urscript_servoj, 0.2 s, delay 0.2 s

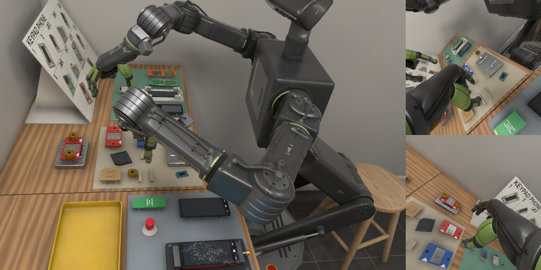R joints 107 -1 -80 74 -111 90 -113, 527 103 157, 0 -1 -100, 100 10 0, 78, tips 15 0 125, 24 94 126, 6 93 125, -10 40 66, -21 39 60. L joints 98 66 -82 97 129 -88 -62, 408 265 89, 0 0 -100, 14 99 0, 23, tips 15 -20 124, 15 -73 125, 7 -44 74, -10 -41 66, -22 -39 60. Torso joints 228. Camera 374 932 656, -11 -79 -60, -99 4 12
servoj([1.8694, -0.0108, -1.4038, 1.2874, -1.9345, 1.5774, -1.9638]) # right
rq_move(48) # right
set_thumb([0.015, 0.000, 0.125]) # right
set_index([0.024, 0.094, 0.126]) # right
set_middle([0.006, 0.093, 0.125]) # right
set_ring([-0.010, 0.040, 0.066]) # right
set_little([-0.021, 0.039, 0.060]) # right
servoj([1.7157, 1.1436, -1.4327, 1.6951, 2.2470, -1.5345, -1.0760]) # left
rq_move(193) # left
set_thumb([0.015, -0.020, 0.124]) # left
set_index([0.015, -0.073, 0.125]) # left
set_middle([0.007, -0.044, 0.074]) # left
set_ring([-0.010, -0.041, 0.066]) # left
set_little([-0.022, -0.039, 0.060]) # left
set_torso([0.228])

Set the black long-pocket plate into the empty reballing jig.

servoj([1.7956, -0.0059, -1.4609, 1.3518, -1.9940, 1.5151, -1.8983]) # right
rq_move(72) # right
set_thumb([0.015, 0.005, 0.125]) # right
set_index([0.024, 0.088, 0.126]) # right
set_middle([0.006, 0.089, 0.126]) # right
set_ring([-0.010, 0.041, 0.066]) # right
servoj([1.7112, 1.2086, -1.4325, 1.6984, 2.1608, -1.4258, -0.8921]) # left
rq_move(181) # left
set_thumb([0.015, -0.017, 0.124]) # left
set_index([0.015, -0.076, 0.125]) # left
